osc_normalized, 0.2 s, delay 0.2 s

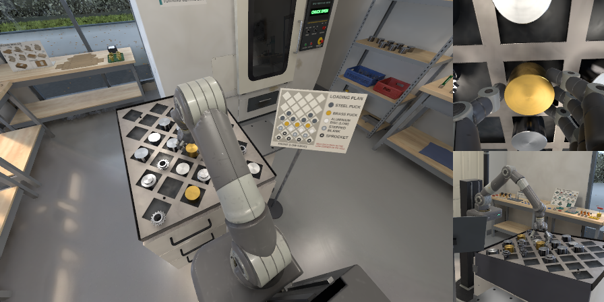R 707 -6 77, 17 -7 -98, 77 64 9, 68, tips 0 -45 176, 30 34 178, 0 46 179, -30 36 178. Base. Head -27 48. Camera 13 121 798, 60 -31 -74, -45 -89 0

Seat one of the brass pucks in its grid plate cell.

[-0.008, 0.003, -0.017, 0.000, 0.000, 0.000, 0.30, 0.000, 0.000, 0.000, 0.000, 0.000, 0.000, 0.000, 0.000, 0.000, 0.000, 0.000, 0.000, 0.000, 0.000, 0.000, 0.000, 0.000]
